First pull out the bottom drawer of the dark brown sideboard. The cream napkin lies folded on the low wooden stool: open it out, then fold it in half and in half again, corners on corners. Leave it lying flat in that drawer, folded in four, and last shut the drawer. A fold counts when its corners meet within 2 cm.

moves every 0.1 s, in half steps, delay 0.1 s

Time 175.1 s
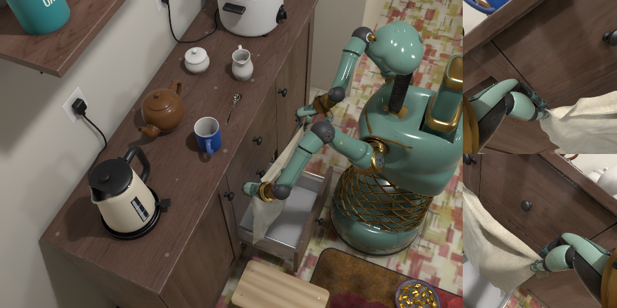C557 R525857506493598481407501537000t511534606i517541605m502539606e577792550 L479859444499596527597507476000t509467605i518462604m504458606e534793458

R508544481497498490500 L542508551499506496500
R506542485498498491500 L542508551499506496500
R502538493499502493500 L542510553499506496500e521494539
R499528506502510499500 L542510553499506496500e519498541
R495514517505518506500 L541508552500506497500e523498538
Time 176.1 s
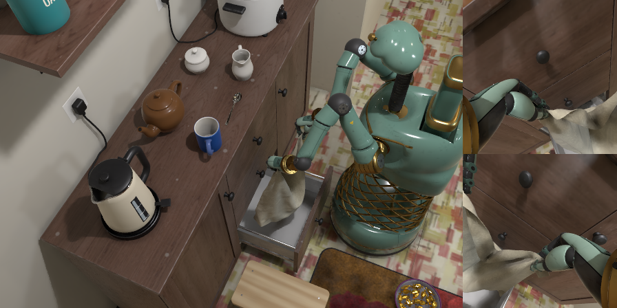C557 R524871508491599486415500553000t512534606i517541605m502539606e571796541 L501865471506597524595502467000t509467605i518462604m504458606e550788477

R497500512502508503500 L516502520e511494494
R499500508502504503500 L510502513e505496496
R501500502501502502500 L505500503500502500500
hold
R503500500
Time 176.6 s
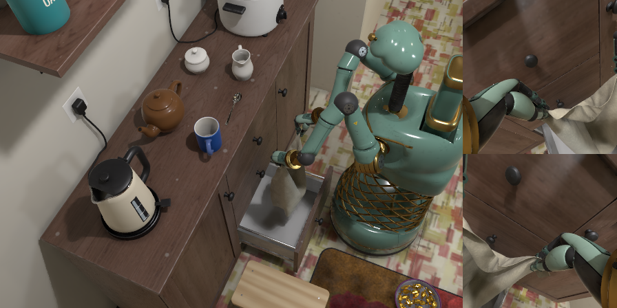C557 R522871511486598489420495559000t512534606i517541605m502539606e571796540 L504866476508597524594500465000t509467605i518462604m504458606e553786476

L501500502
hold
hold
hold
hold
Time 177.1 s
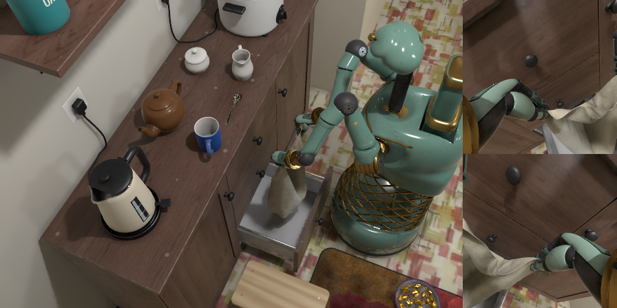C557 R523871511486598489420495559000t512534606i517541605m502539606e571796540 L504866476509597524594500465000t509467605i518462604m504458606e553786476

hold
hold
hold
hold
hold
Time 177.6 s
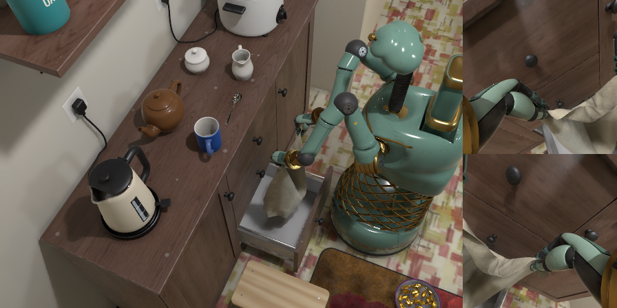C557 R523871511486598489420495559000t512534606i517541605m502539606e571796540 L504866476509597524594500465000t509467605i518462604m504458606e553786476

hold
hold
hold
hold
hold
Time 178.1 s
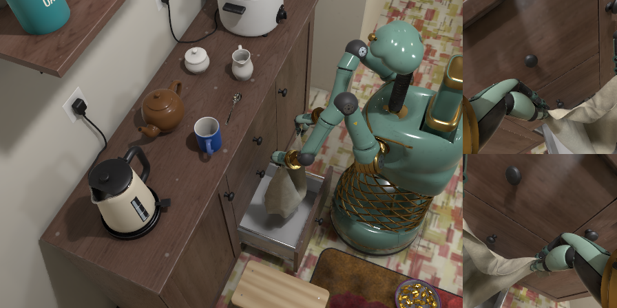C557 R523871511486598489420495559000t512534606i517541605m502539606e571796540 L504866476509597524594500465000t509467605i518462604m504458606e553786476

hold
hold
hold
hold
hold
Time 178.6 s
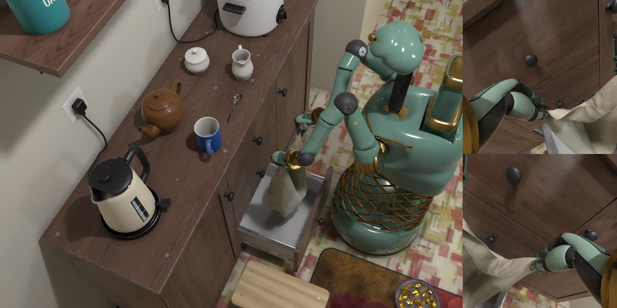C557 R523871511486598489420495559000t512534606i517541605m502539606e571796540 L504866476509597524594500465000t509467605i518462604m504458606e553786476

hold
hold
hold
hold
hold
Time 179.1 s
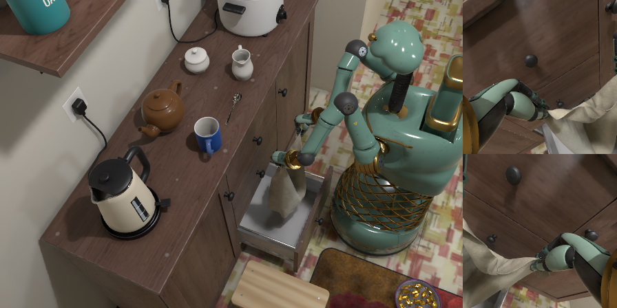C557 R523871511486598489420495559000t512534606i517541605m502539606e571796540 L504866476509597524594500465000t509467605i518462604m504458606e553786476

hold
hold
hold
hold
hold
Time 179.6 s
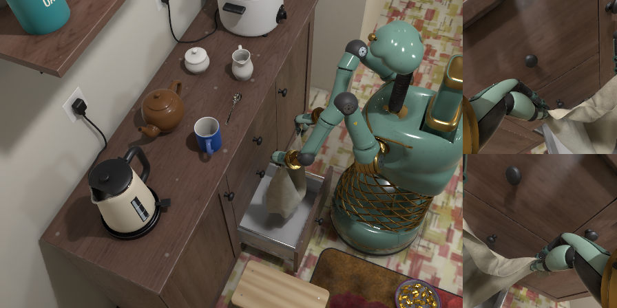C557 R523871511486598489420495559000t512534606i517541605m502539606e571796540 L504866476509597524594500465000t509467605i518462604m504458606e553786476

hold
hold
hold
hold
hold
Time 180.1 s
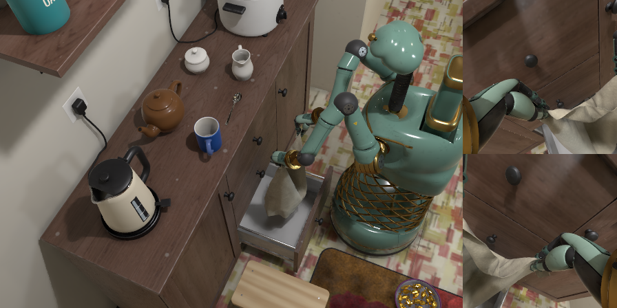C557 R523871511486598489420495559000t512534606i517541605m502539606e571796540 L504866476509597524594500465000t509467605i518462604m504458606e553786476

hold
hold
hold
R501504502 L503504500
R501516502e499518498 L503516500e496518501
R503532500e500534500 L501532502e498536501
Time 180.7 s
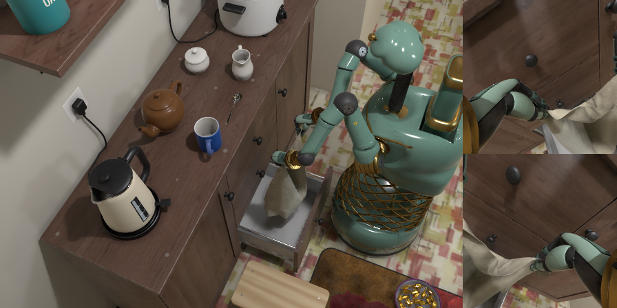C557 R523871511486598489420495559000t512534606i517541605m502539606e571796540 L504866476509597524594500465000t509467605i518462604m504458606e553786476

R503546500e497546500 L501546502e496546501
R501552502e493550498 L503552500e489548499
R500548500e496546498 L503548500e492544499
R502542499e497544500 L503540500e497542500
R503538500e498542501 L503538500e498542501
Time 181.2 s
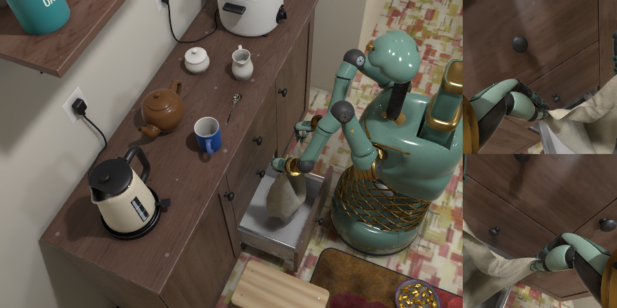C557 R522883511486598489420495559000t512534606i517541605m502539606e570807539 L504878476509597524594500465000t509467605i518462604m504458606e551797476

R501530502e502538503 L501530502e504540502
R501516502e504524505 L500516500e506526501
hold
hold
hold
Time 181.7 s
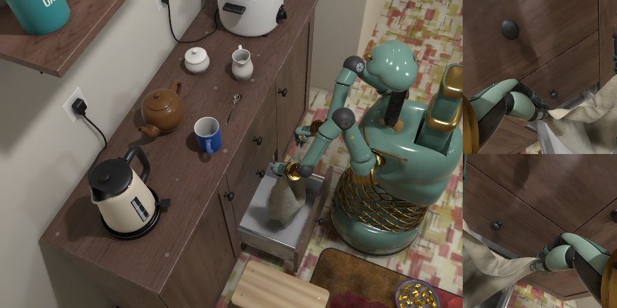C557 R522890511486598489420495559000t512534606i517541605m502539606e571815540 L504884476509597524594500465000t509467605i518462604m504458606e553805476

hold
hold
R511502504498492497500 L510506497498510497500
R519502508495484494500 L518514494493520491500
R526504513495474491500 L527522492487530487500
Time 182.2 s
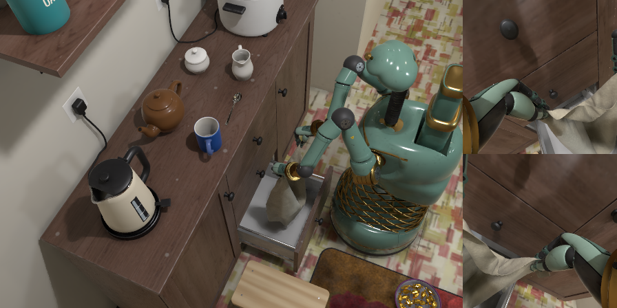C557 R523890511487598488418496557000t512534606i517541605m502539606e571814541 L505885475510597523593499463000t509467605i518462604m504458606e552805475

R530504515496468488500 L533528490486538486500
R534504517494466487500 L536530487486540483500
R532506515494466487500 L536530487485542481500
R523508520495466491500 L534530488484542482500
R508510527496470498500 L534530488485540484500e474526515
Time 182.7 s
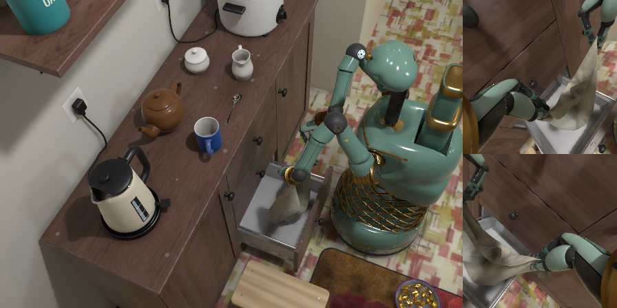C557 R531891514502598482405508532000t512534606i517541605m502539606e575814554 L514892472529596504573480435000t509467605i518462604m504458606e546807474

R488512533499478508500 L529530488488538484500
R470514536501486514500 L516530485490534487500
R462516535502490519500 L485532481502512499500
R460516537503490520500 L459532477516490510500
R460516537503490520500 L445530475521480517500
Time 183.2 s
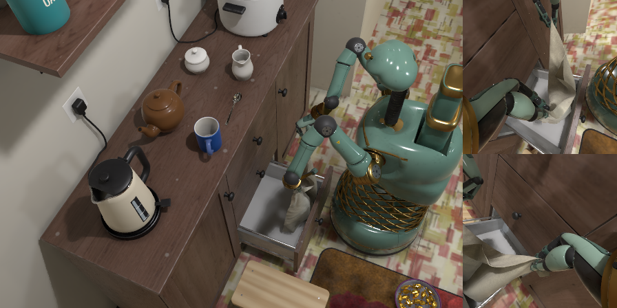C557 R527894523498598481401500513000t511534606i517540605m502539606e576819566 L518901467538592487549468419000t509467605i518462604m504458606e538813474

R462516535502490519500 L441528473521478517500
R461518531500490520500 L441530477519478518500e460536440
R462522523502494519500 L444534483519480521500e465542446
R473528495501506512500 L451542496514486524500
R485532468501516504500 L458550508508492529500
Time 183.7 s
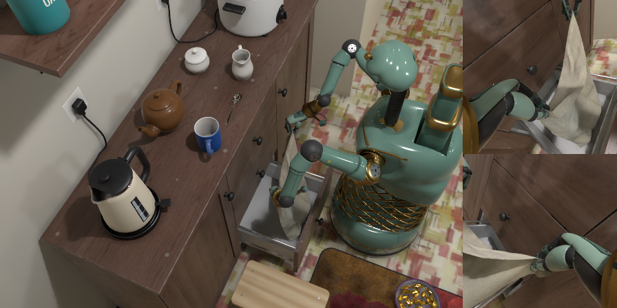C557 R515900532483597482402483504000t511534606i517540605m502539606e575830574 L501910462524596511567492426000t509467605i518462604m504458606e527821456

R488534456500520500500 L461554515505494532500
R491534453499522498500e456538453 L464554518503494533500
R491534453499520498500 L463554521503494533500
R491534453499520498500 L465556520504494530500
R491534453499520498500 L464556518504494530500e479576512
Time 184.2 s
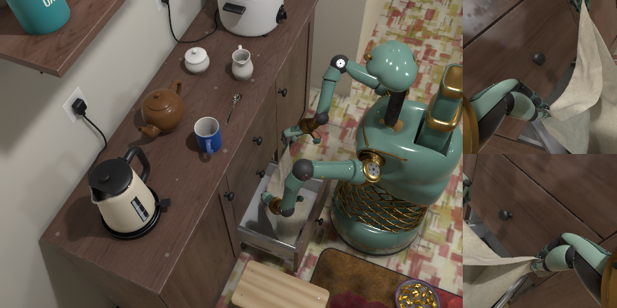C557 R511909521480597486404483521000t512534606i517540605m502539606e563839563 L490925465496598518570515430000t509467605i518462604m504458606e520834448

R492532455499520498500 L464554518504496530500e482580529
R493528462500516500500 L471546518504496528500e489574537
R496522470500512500500e493518475 L478536515502496522500e495564532
R498516481500510500500e493524475 L486524511502498516500e499548524
R497510487500506500500 L492516509503498510500e501534514
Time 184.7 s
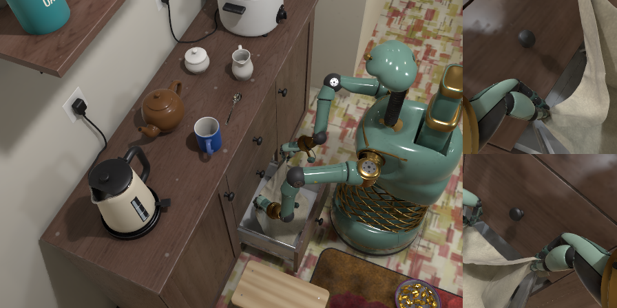C557 R508917510479597489408484536000t512534606i517540605m502539606e557847549 L480938469472594520567534434000t509466605i518462604m504458607e516853454

R499504493 L497508505e502516509
R502500499 L500502503500500503500
hold
hold
hold
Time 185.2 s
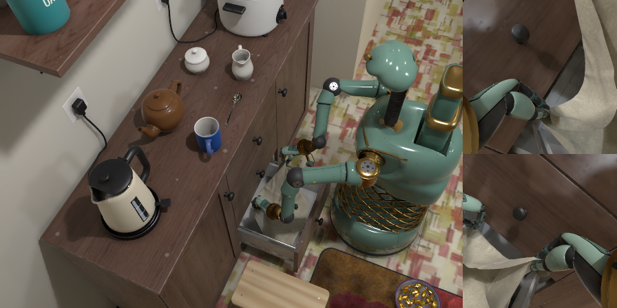C557 R508918508479597490409484538000t512534606i517540605m502539606e556849547 L478941471467592520566538435000t509466605i518462604m504458607e517858456

hold
L500498500
hold
R500500503
L501498502
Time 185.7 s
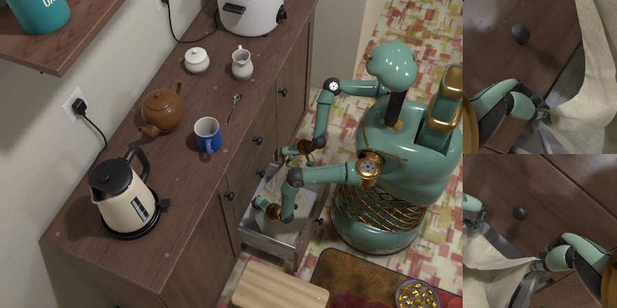C557 R508918508479597490409484538000t512534606i517540605m502539606e556849547 L478940471467592520566538435000t509466605i518462604m504458607e517858456

hold
hold
R502498499
hold
hold
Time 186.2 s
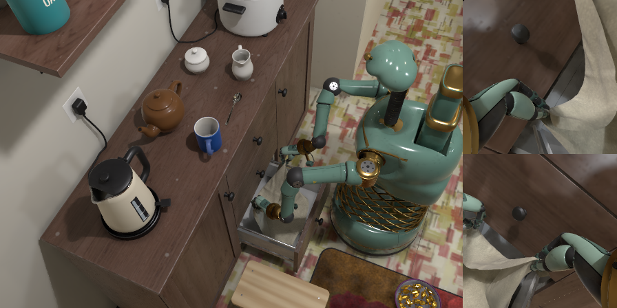C557 R508918508479597490409484538000t512534606i517540605m502539606e556849547 L478940471467592520566538435000t509466605i518462604m504458607e517858456

hold
hold
R502500503 L500500500
R505506509497498500500 L500512500
R508510519496496498500 L503528500499502498500
R509516531496494498500 L503544500500502497500
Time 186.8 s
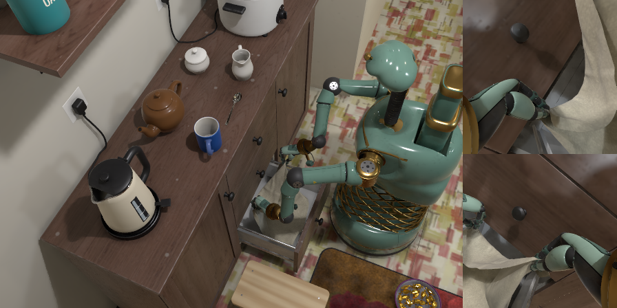C557 R508919509479597489409485538000t512534606i517540605m502539606e557849548 L478942471467592520566538435000t509466605i518462604m504458607e517859456

R508520537493490498500 L501556502500502497500
R511522540493490498500 L500560500500502497500
R513522539493490498500 L501560502500504497500
R513524539492490496500 L503560500500504497500
R511522537492490496500 L507558499496504495500
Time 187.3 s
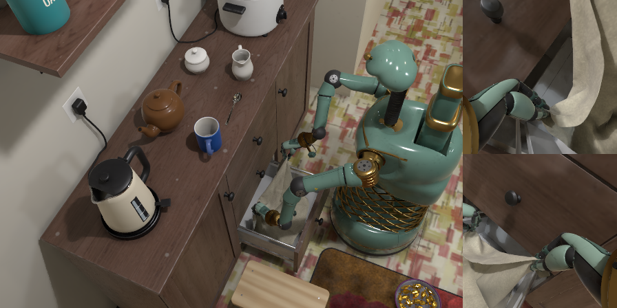C557 R511924518482597482406489531000t512534606i517540605m502539606e559851559 L478957471471593522565536433000t509466605i518462604m504458607e520875455

R517520522493492495500 L518546496490504487500
R524518504497496492500 L529536492484506480500
R529516492497498490500 L540526489479508473500
R532516485497498487500 L547520486475510469500
R532516482497498487500 L549518484474510467500
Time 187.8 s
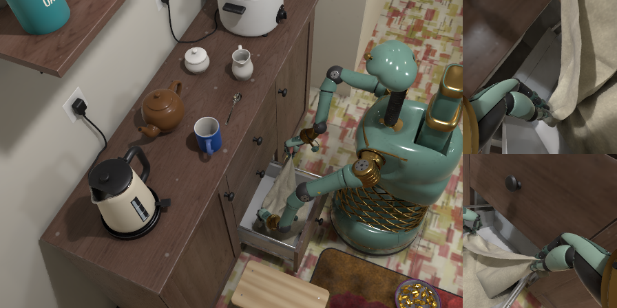C557 R516930522490596475403496526000t512534606i517540605m502539606e562853565 L484969469486598513565519426000t509466605i518462604m504458607e524883455

R532518482497498487500 L549520484472510468500
R535518483497498487500 L549520484474510470500
R533516484497498487500e502512499 L547518486475510469500
R527514486497498490500e499512496 L541516488479508473500
R521512488497498492500e498508494 L533512490482506481500
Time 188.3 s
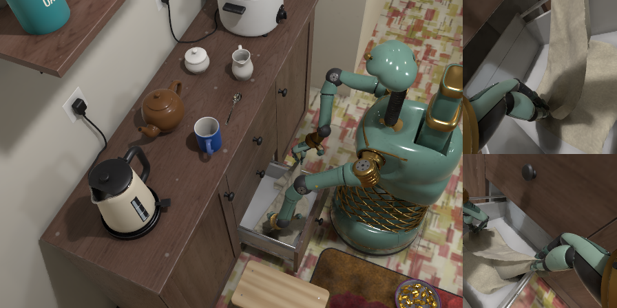C557 R525934517502596473403509524000t512534606i517541605m502539606e561855563 L498975464516598488558481420000t509466605i518462604m504458607e523880461

R517508492498498494500e499506496 L525508493488504484500
R511504494499500496500 L518504496491502489500
R506502498
hold
hold
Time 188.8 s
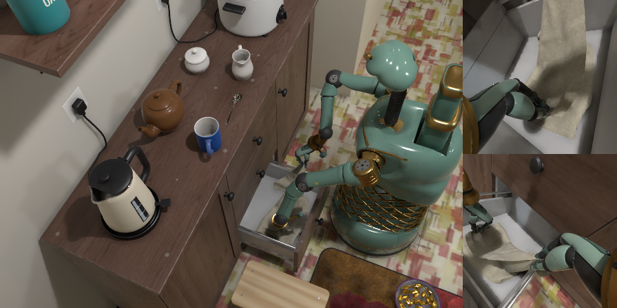C557 R529936515507596472404514523000t512534606i517541605m502539606e561856562 L504977462527594477552466421000t509466605i518462604m504458607e525882464

hold
hold
R499506493502498496500 L503500498499502498500
R500516484507498492500 L506500495496502495500
R501524479513498490500 L508500494495502494500
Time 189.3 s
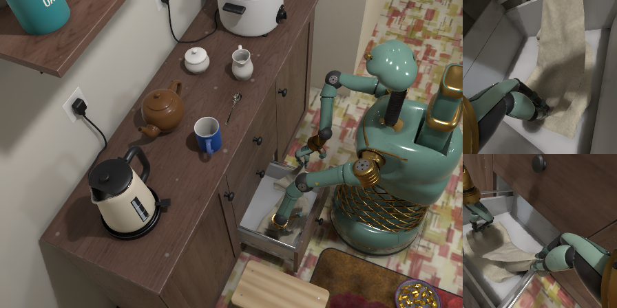C557 R528938514509596473404516522000t512534606i517541605m502539606e560856561 L504977461528593476551465421000t509466605i518462604m504458607e525882464

R500526474516496488500 L509500493495504494500
R500524474513496487500 L508500494495504494500
R501520479510498490500 L506500495495504494500
R502514486507498492500 L505500496
R501508492505498496500e500514490 L506498498
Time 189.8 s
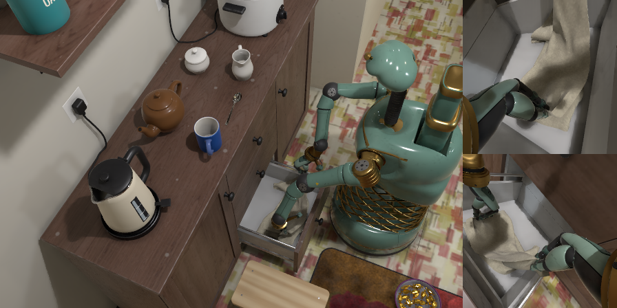C557 R529944508520597484405523522000t512534606i517541605m502539606e557858548 L505978459533590471546458421000t509466605i518462604m504457607e526884464

L504498499499500498500
hold
hold
hold
R502500499
R502510499e500512500 L501508502e503514500
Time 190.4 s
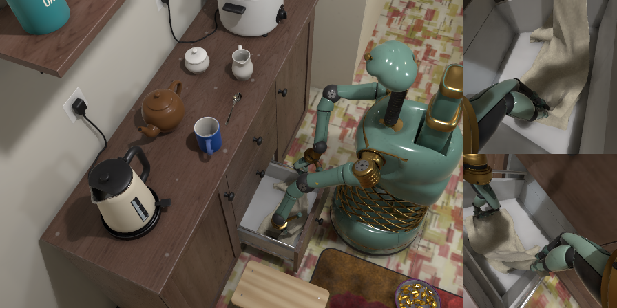C557 R529945507521597486405524522000t512534606i517541605m502539606e557859547 L506978459533590471545458422000t509466605i518462604m504457607e526884464

R503526500e500528500 L501524502e503530500
R501538502e500540500 L502536499e503542500
R501538502e500542500 L502538499e500542500
R501530502e500532500 L503530500e500532500
R500514500e500518500 Le500518500
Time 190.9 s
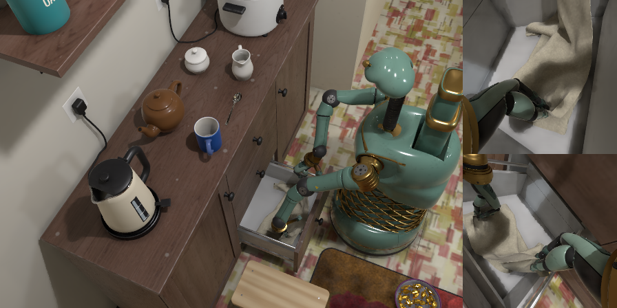C557 R529953507521597486405524522000t512534606i517541605m502539606e557867547 L506986459533590471545458422000t509466605i518462604m504457607e526891464

Re499508496 L500500500
R503500500
hold
hold
hold
L503496500
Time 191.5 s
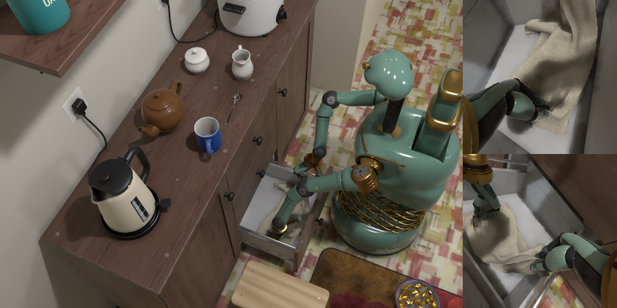C557 R529954507521597486405524522000t512534606i517541605m502539606e557869547 L506987459533590471545458422000t509466605i518462604m504457607e526893465

L503494500t506474488i498513493m500508495
L503490500t504494497i500494501m500494499
L503482500t504513500i500483502m500486499
L498466501t504517500i500479501m501484499
L495454504498496501500t503519500i499481499m501487499
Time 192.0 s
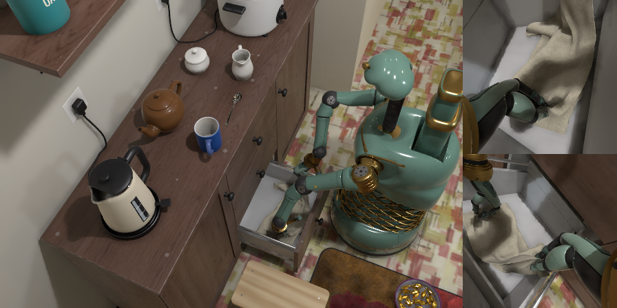C557 R529954507521597486405524522000t512534606i517541605m502539606e557869547 L506984459533590471545458422007t512470604i518451606m503449606e525891466

L495456507495474507500t501509500i500491499
L496466508490450510500t500503500m500498500
L496472508489438511500i500501500e495460527
L497474510487436513500t500499500e501464530
L497476510487436513500e507474538
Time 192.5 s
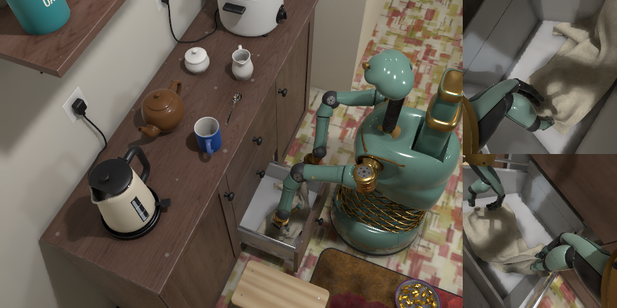C557 R529954507521597486405524522000t512534606i517541605m502539606e557869547 L504974461536591478574458447031t513483604i518439605m504439605e521877472

L497476510487436513500e511476540
L496476508487434513500e516480543
L498478507487434513500e519486544
L500486503486436514500
L504492499486436514500
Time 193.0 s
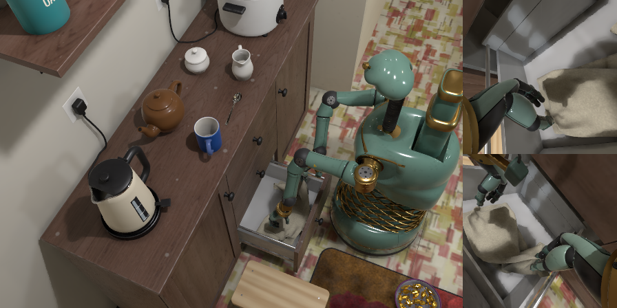C557 R529954507521597486405524522000t512534606i517541605m502539606e557869547 L503968463535593488594466506030t513482604i517440605m503439605e525871483

L508496497486434511500
L506498495486434511500
L505500493486436514500e511510511
L505500493486436514500e502508499
L505500493486436514500e493506488
